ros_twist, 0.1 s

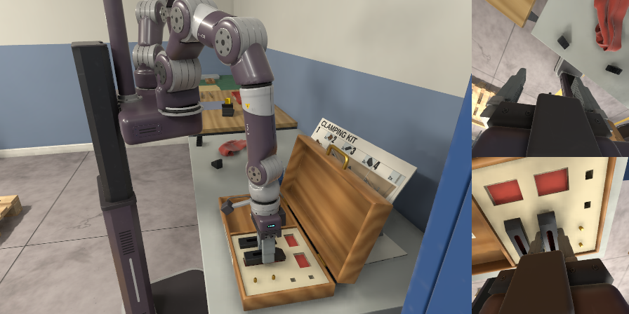R 150 -525 55, 1 -7 -100, -26 -96 7, 30. L 244 411 254, 1 1 -100, 18 -98 -1, 94. Base. Camera -166 -1022 572, 39 83 -40, 90 -44 -1

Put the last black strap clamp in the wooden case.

right_twist: {linear: {x: -0.007, y: 0.007, z: -0.009}, angular: {x: 0.00, y: 0.00, z: 0.00}}
right_gripper: {position: 0.020}
left_twist: {linear: {x: 0.000, y: 0.000, z: 0.000}, angular: {x: 0.00, y: 0.00, z: 0.00}}
left_gripper: {position: 0.094}
cmd_vel: {linear: {x: 0.000, y: 0.000}, angular: {z: 0.00}}
